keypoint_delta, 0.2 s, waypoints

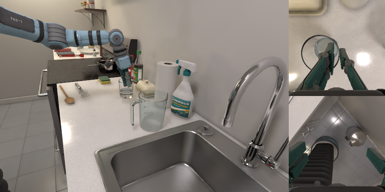R -129 204 -107, 0 100 0, -30 0 -95, 120. L -69 292 794, 22 97 15, 43 4 -90, 11. Camera 420, 2 41 91, 100 -5 0

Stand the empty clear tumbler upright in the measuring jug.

R499500499501500500501500500 L500472494498500505508502485
